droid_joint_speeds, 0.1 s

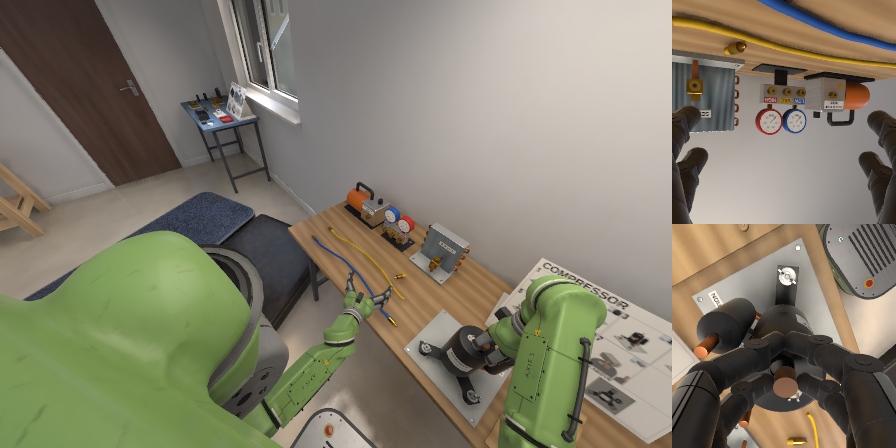R joints -8 -20 81 57 105 165 -28, 472 -142 215, 0 0 -100, -78 63 0, 0, tips 18 -5 147, 18 8 147, -18 17 147, -18 -15 147. L joints -8 -35 16 106 -41 -27 -31, 503 215 123, 94 17 -31, -18 98 -1, 126, tips 18 71 147, 18 -71 147, -18 -71 147, -18 71 146. Torso joints 780. Base. Camera 97 51 825, 57 44 -69, 61 -79 0

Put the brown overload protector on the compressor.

[0.02, -0.02, -0.06, 0.07, 0.03, -0.03, 0.01, 1.00, 0.000, 0.000, 0.000, 0.000, 0.000, 0.000, 0.000, 0.000, 0.000, 0.000, 0.000, 0.000, 0.00, 0.00, 0.00, 0.00, 0.00, 0.00, 0.00, 0.01, 0.000, 0.000, 0.000, 0.000, 0.000, 0.000, 0.000, 0.000, 0.000, 0.000, 0.000, 0.000, 0.000, 0.000, 0.000, 0.00]
